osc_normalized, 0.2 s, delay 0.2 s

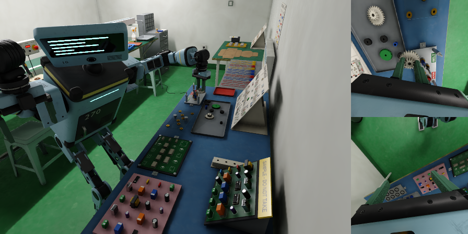R 379 -395 345, 0 0 -100, 0 100 0, 110. L 390 564 130, 0 0 -100, -99 12 0, 26. Base. Camera 1027 -575 682, -51 69 -51, 81 59 -2

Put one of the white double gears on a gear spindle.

[0.000, 0.000, 0.000, 0.000, 0.000, 0.000, -1.00, -0.171, 0.224, -0.004, 0.002, 0.001, 0.166, 1.00, 0.000, 0.000, 0.000]
